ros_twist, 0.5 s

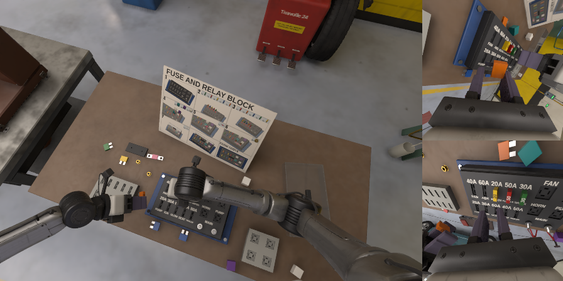R 306 74 970, 0 28 -96, -32 -91 -26, 19. L 305 209 982, 0 -67 -74, -11 -74 67, 33. Base. Head -11 69. Camera 215 -11 1660, 36 -7 -93, -20 -98 0

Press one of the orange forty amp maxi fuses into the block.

right_twist: {linear: {x: 0.046, y: 0.137, z: 0.085}, angular: {x: 0.82, y: -0.29, z: 0.47}}
right_gripper: {position: 0.019}
left_twist: {linear: {x: -0.018, y: -0.017, z: 0.007}, angular: {x: -0.07, y: 0.11, z: 0.11}}
left_gripper: {position: 0.000}
cmd_vel: {linear: {x: 0.000, y: 0.000}, angular: {z: 0.000}}
head: {pan: 0.00, tilt: 0.00}
